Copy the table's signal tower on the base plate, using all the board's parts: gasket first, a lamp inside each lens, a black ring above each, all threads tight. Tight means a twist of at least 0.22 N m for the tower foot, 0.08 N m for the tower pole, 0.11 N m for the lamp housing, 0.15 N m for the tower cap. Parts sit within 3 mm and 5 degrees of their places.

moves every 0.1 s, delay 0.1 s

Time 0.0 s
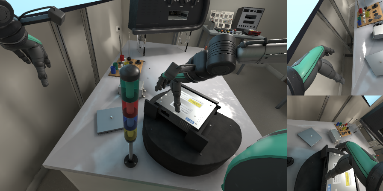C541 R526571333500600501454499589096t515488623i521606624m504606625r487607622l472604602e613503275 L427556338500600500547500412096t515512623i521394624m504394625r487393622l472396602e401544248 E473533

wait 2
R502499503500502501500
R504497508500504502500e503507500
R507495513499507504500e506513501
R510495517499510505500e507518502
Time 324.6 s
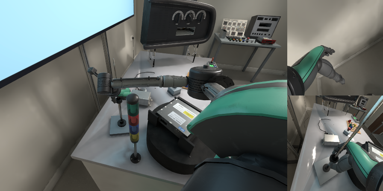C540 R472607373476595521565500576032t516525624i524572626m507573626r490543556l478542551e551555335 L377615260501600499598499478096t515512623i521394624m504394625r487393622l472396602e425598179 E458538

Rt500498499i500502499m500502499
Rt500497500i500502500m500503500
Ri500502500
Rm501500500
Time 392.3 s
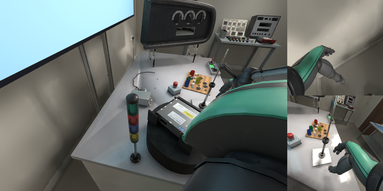C540 R610606388480595523569497572052t515513625i524580625m506581625r490541566l479539559e607512290 L377615260501600499598499478096t515512623i521394624m504394625r487393622l472396602e425598179 E458538

hold
R500500500
R501502502
hold
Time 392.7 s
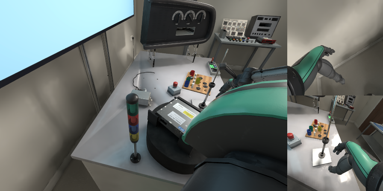C540 R610606388480595523569497572052t515513625i524580625m506581625r490541566l479539559e607513290 L377615260501600499598499478096t515512623i521394624m504394625r487393622l472396602e425598179 E458538

hold
hold
hold
R499496499 L500497500e504500503
R500490500e501490499 L500489500e510496506
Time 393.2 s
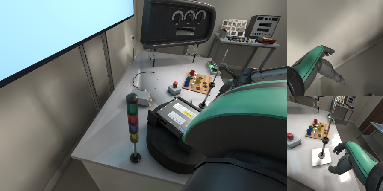C540 R610606389480595523569497572052t515513625i524580625m506581625r490541566l479539559e607513290 L377615260501600499598499478096t515512623i521394624m504394625r487393622l472396602e425598180 E458538

R500481500e501481500 L500480500e515489509
R501474500e501475500 L500474500e516484510
R500472500e501473499 L500472499e515482511
R500473500e501474500 L500474499e514482510
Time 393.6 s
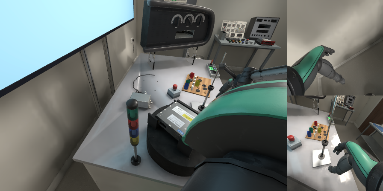C539 R609605390480595523569497572052t515513625i524580625m506581625r490541566l479539559e607511291 L376614262501600500598499478096t515512623i521394624m504394625r487393622l472396602e430601185 E458538

R499477500e501476501 L500477500e514482509
R500482500e501479502 L500483500e515482508
R500489500e501485503 L500490500e516487507
L500497500e513495506
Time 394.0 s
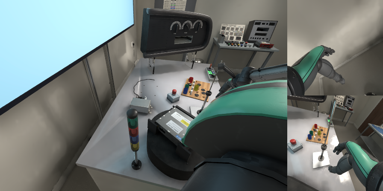C538 R608606391480595523569497572052t515513625i524580625m506581625r490541566l479539559e606512293 L375615263501600499598499478096t515512623i521394624m504394625r487393622l472396602e435603190 E458538

hold
hold
hold
hold
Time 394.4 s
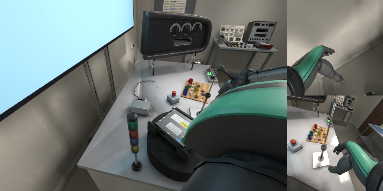C538 R607608391480595523569497572052t515513625i524580625m506581625r490541566l479539559e606514293 L375616263501600499598499478096t515512623i521394624m504394625r487393622l472396602e436605191 E458538

R499499500
R495499503500499499500
R488499507500496499500
R478499511499493498500
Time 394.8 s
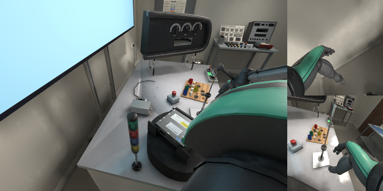C538 R606607392480595523568497573052t515513625i524580625m506581625r490541566l479539559e605514294 L375616263501600499598499478096t515512623i521394624m504394625r487393622l472396602e436605191 E458538

R468499515499490497500
R457500518499488497500e492504519
R448500519498485496500e490505522
R439502519498483496500e489509524
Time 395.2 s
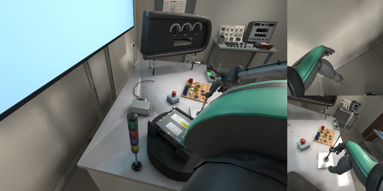C538 R592607398481596518557495582052t515513625i524580625m506581625r490541566l479539559e603516301 L375616263501600499598499478096t515512623i521394624m504394625r487393622l472396602e436605191 E458538

R431502517498481496500e489513524
R425504513498480497500e488516525
R420504509498479497500e487520525
R417505504498478498500e485522525
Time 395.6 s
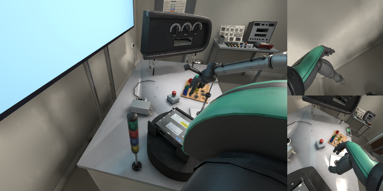C538 R568608403483598511536495593052t515513625i524580625m506581625r490541566l479539559e599520308 L375616263501600499598499478096t515512623i521394624m504394625r487393622l472396602e436605191 E458538

R417505499498478499500e485527523
R420504493498479500500e485530519
R424501490498480502500e488533516
R432501486498481502500e487534512
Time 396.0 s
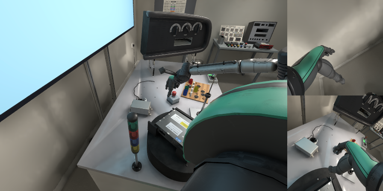C538 R530611402483599502502498600052t515513625i524580625m506581625r490541566l479539559e592535319 L375617263501600499598499478096t515512623i521394624m504394625r487393622l472396602e437605191 E458538

R441496485499482503500e489535508 Le500501501
R451494485499484504500e491537503
R464496486498487505500e494538498
R473492489499489506500e495538494
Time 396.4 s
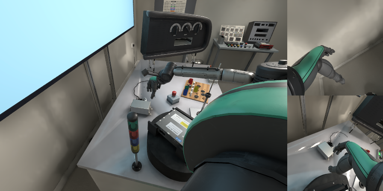C538 R507610396480598495478501598052t515513625i524580625m506581625r490541566l479539559e588549321 L375616263501600499598499478096t515512623i521394624m504394625r487393622l472396602e437605191 E458538

R485493491499491505500e497535491
R496494494500493504500e498534487
R505496496500495504500e500531485
R513498497499497503500e501528482
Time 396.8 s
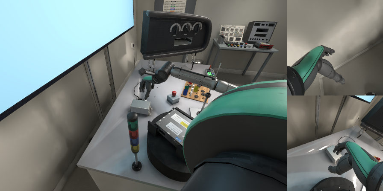C538 R502607392474596491467500594052t515513625i524580625m506581625r490541566l479539559e587563316 L375616263501600499598499478096t515512623i521394624m504394625r487393622l472396602e436605191 E458538

R520500498499498502500e501526482
R524500499499499502500e502522481
R525502498e503519482
R524502499500501501500e503515484
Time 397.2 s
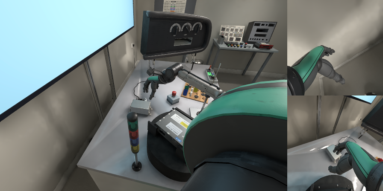C538 R510607392471595489464500593052t515513625i524580625m506581625r490541566l479539559e588573309 L375616263501600499598499478096t515512623i521394624m504394625r487393622l472396602e437605191 E458538

R522503498e503512486
R519502499e502509488
R515501499e501506492
R509501499
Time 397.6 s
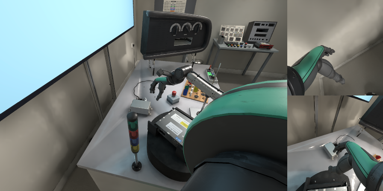C538 R519608391470595490465499594052t515513625i524580625m506581625r490541566l479539559e589577303 L375616263501600499598499478096t515512623i521394624m504394625r487393622l472396602e436605191 E458538

R504501499
hold
R500499500
hold
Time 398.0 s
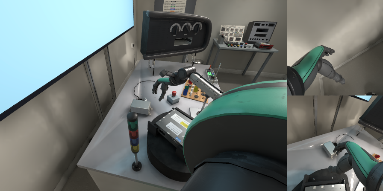C538 R521608391471595490465499594052t515513625i524580625m506581625r490541566l479539559e589577303 L375616263501600499598499478096t515512623i521394624m504394625r487393622l472396602e436605191 E458538

R500499500500501500500
R500500500 B498499500
B495497501
B491495502
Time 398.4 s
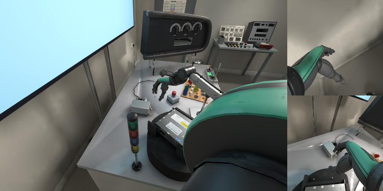C538 R521608391471595490466500594052t515513625i524580625m506581625r490541566l479539559e590577302 L375616263501600499598499478096t515512623i521394624m504394625r487393622l472396602e437605191 E458538

B486493503
B481490504
B477488504
B473486505
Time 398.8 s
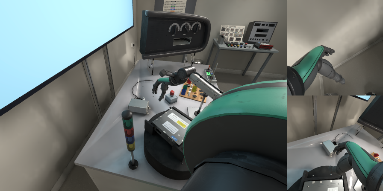C538 R521608391471595490466499594052t515513625i524580625m506581625r490541566l479539559e590577303 L375616263501600499598499478096t515512623i521394624m504394625r487393622l472396602e437605191 E458538

B469484506
B465481507
B461479507
B458478508
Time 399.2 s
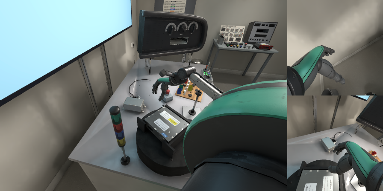C538 R521608391471595490466500594052t515513625i524580625m506581625r490541566l479539559e590577303 L375616263501600499598499478096t515512623i521394624m504394625r487393622l472396602e437605191 E458538

B456477509
B453475509
B451474509
B449473510
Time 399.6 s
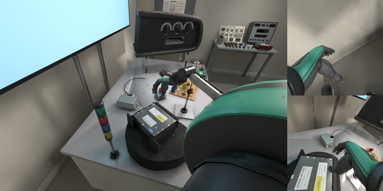C538 R521608391471595490466499594052t515513625i524580625m506581625r490541566l479539559e590577303 L375616263501600499598499478096t515512623i521394624m504394625r487393622l472396602e437605191 E458538

B448472510
B446471510
B446471510
B446471511
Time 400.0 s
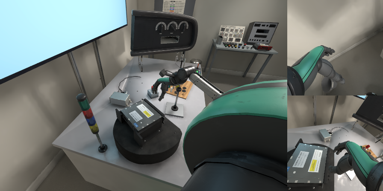C538 R521608391471595490466499594052t515513625i524580625m506581625r490541566l479539559e587577303 L375616263501600499598499478096t515512623i521394624m504394625r487393622l472396602e433605192 E458538

B446471511
B446472510
B447472510
B449473510
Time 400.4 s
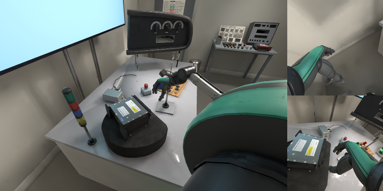C538 R521608391470595490466499594052t515513625i524580625m506581625r490541566l479539559e589577303 L375616263501600499598499478096t515512623i521394624m504394625r487393622l472396602e436605191 E458538

B451473510
B453475509
B455476508
B457478508
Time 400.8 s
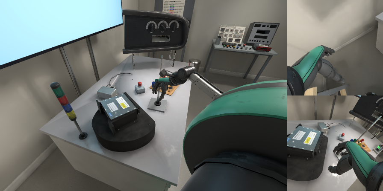C538 R521608391470595490466499594052t515513625i524580625m506581625r490541566l479539559e589577303 L375616263500600499598499478096t515512623i521394624m504394625r487393622l472396602e436605191 E458538

B460479508
B464481507
B468483506
B472485505
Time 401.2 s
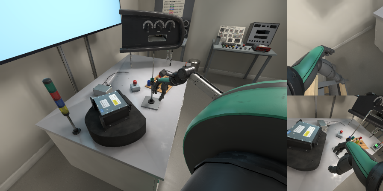C538 R520608391470595490466499594052t515513625i524580625m506581625r490541566l479539559e589577303 L375616263500600499598499478096t515512623i521394624m504394625r487393622l472396602e436605191 E458538

B476487505
B480489504
B484492503
B489494502
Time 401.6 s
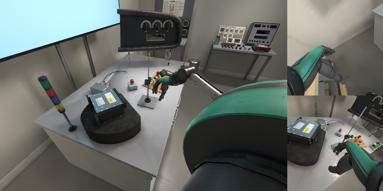C538 R521608391470595490466499594052t515513625i524580625m506581625r490541566l479539559e589577303 L375616263500600499598499478096t515512623i521394624m504394625r487393622l472396602e436605191 E458538

B493497501
B497498501
B498497502
B496492505
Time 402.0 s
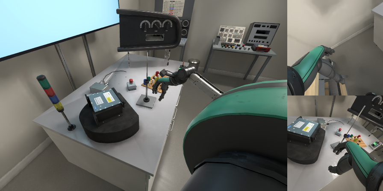C538 R521608391471595490466499594052t515513625i524580625m506581625r490541566l479539559e589577303 L375616263501600499598499478096t515512623i521394624m504394625r487393622l472396602e437605191 E458538

B493487508
B490482511
B488478514
B486473517
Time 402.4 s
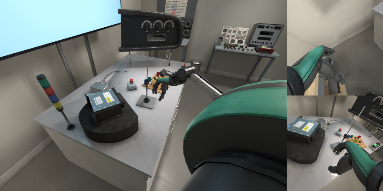C538 R521608391471595490466499594052t515513625i524580625m506581625r490541566l479539559e589577303 L375616263501600499598499478096t515512623i521394624m504394625r487393622l472396602e437605191 E458538

B484469520
B482466522
B480463523
B479460525
